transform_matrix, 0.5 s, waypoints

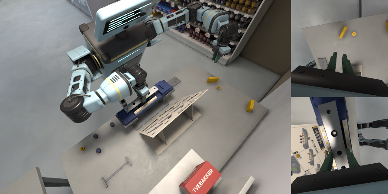R 380 -94 210, 0 0 -100, -100 1 0, 40. L 503 459 248, 0 1 -100, 92 -39 0, 18. Base. Camera 773 -331 887, -46 32 -83, 64 76 -7
right matrix: -0.005 -1.000 -0.002 0.380 -1.000 0.005 0.004 -0.094 -0.004 0.002 -1.000 0.210; gripper: 0.040
left matrix: 0.387 0.922 0.002 0.503 0.922 -0.387 0.007 0.459 0.007 -0.001 -1.000 0.248; gripper: 0.018
base: 0.000 0.000 0.000

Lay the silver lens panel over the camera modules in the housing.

right matrix: -0.005 -1.000 -0.003 0.381 -1.000 0.005 0.003 -0.093 -0.003 0.003 -1.000 0.197; gripper: 0.001
left matrix: 0.387 0.922 0.002 0.503 0.922 -0.387 0.006 0.459 0.006 -0.001 -1.000 0.247
